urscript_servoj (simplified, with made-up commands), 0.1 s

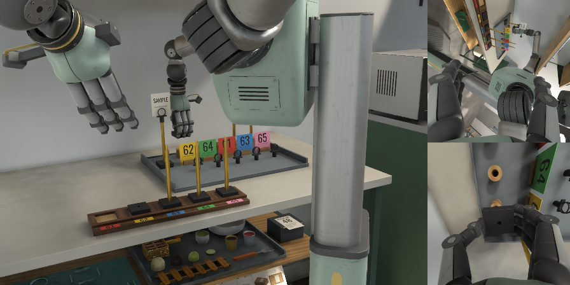R joints 99 65 -122 68 -69 12 -43, 512 -589 114, 0 0 -100, -73 68 0, 46, tips 0 -31 144, 23 32 146, 0 32 146, -23 32 146. L joints 55 143 -61 129 -40 85 -132, 206 365 450, 11 -87 -47, 24 -44 87, 126, tips 0 76 145, 23 -74 147, 0 -74 147, -23 -74 147. Torso joints 850. Base. Camera -145 944 527, 31 -91 -27, -95 -31 -3
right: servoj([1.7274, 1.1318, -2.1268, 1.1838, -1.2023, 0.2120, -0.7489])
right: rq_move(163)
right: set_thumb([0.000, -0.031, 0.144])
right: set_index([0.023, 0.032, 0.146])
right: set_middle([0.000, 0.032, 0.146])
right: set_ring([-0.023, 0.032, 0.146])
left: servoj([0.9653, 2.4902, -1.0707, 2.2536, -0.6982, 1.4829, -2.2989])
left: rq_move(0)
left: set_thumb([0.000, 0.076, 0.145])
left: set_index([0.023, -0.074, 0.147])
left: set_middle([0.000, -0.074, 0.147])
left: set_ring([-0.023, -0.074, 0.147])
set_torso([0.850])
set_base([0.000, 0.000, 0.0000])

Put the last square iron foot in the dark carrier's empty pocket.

right: servoj([1.7749, 1.2274, -2.1131, 1.3032, -1.2493, 0.1560, -0.7324])
right: rq_move(192)
right: set_thumb([0.000, 0.001, 0.131])
right: set_index([0.023, 0.012, 0.141])
right: set_middle([0.000, 0.013, 0.142])
right: set_ring([-0.023, 0.012, 0.141])
left: servoj([0.9641, 2.4892, -1.0709, 2.2524, -0.6981, 1.4824, -2.2996])
set_base([0.000, 0.000, -0.0001])
